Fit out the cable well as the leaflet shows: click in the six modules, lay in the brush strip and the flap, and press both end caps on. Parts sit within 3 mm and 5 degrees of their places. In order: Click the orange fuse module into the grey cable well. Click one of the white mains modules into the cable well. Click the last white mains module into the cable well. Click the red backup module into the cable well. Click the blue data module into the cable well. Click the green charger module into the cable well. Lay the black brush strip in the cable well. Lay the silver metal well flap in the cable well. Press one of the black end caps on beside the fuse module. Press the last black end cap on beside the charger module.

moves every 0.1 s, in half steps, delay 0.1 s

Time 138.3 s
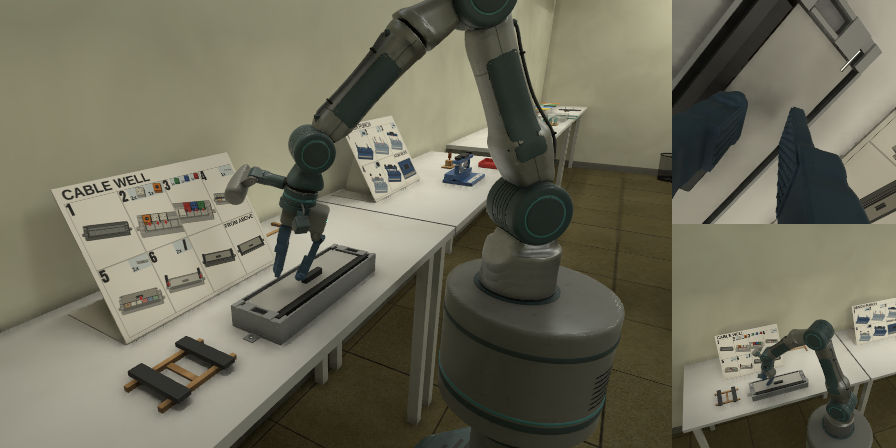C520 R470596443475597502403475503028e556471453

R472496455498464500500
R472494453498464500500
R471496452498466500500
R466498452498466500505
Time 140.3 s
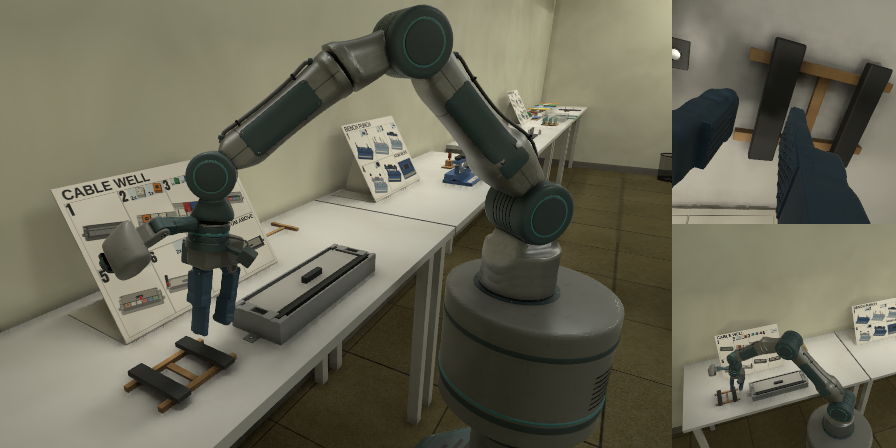C520 R443604404489598482446479418034e528492438

R495512488499498501500
R499508493499498501500
hold
R501498499
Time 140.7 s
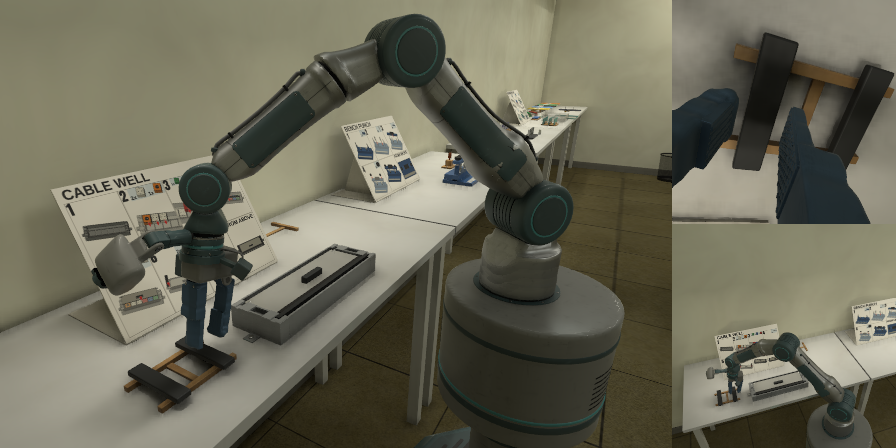C520 R442607402489598482448479417034e527494437

hold
hold
R501504501
R501512501
R500518500
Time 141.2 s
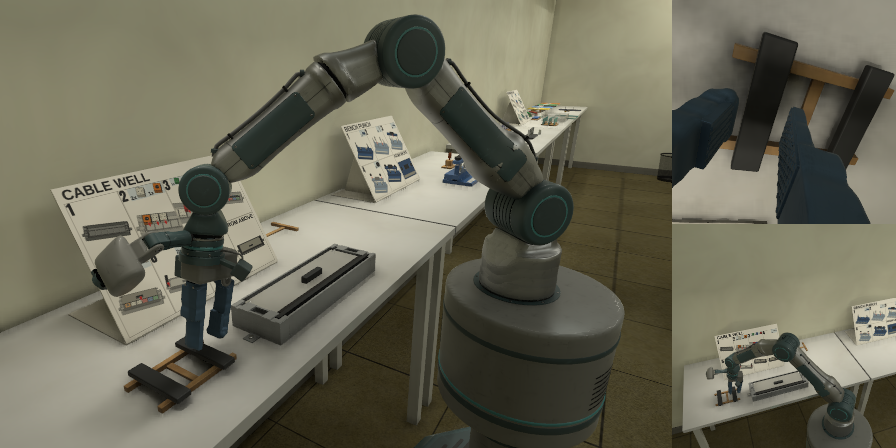C520 R442608402489598482448479417034e526494437

R500518500
R503518500
R503518500
R503514500
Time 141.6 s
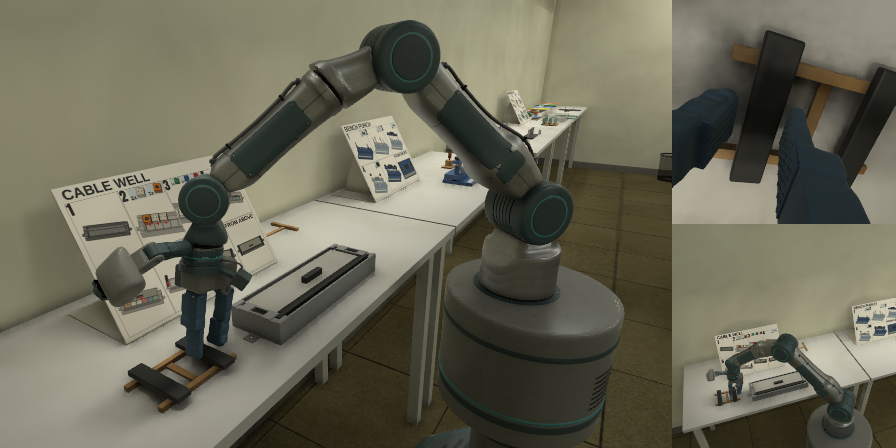C520 R442612402489598482448479417034e525496437

R500510500
hold
hold
hold
